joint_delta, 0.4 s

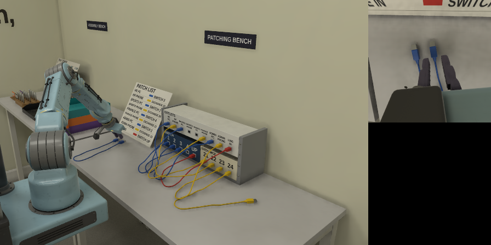R joints -63 64 -26 79 7 19 27, 562 478 799, 49 11 -86, 23 -97 0, 22. Torso joints 513. Base. Camera -250 -969 1446, 62 71 -33, 75 -66 0

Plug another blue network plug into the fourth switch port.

R503517499483502503505500 B500500500
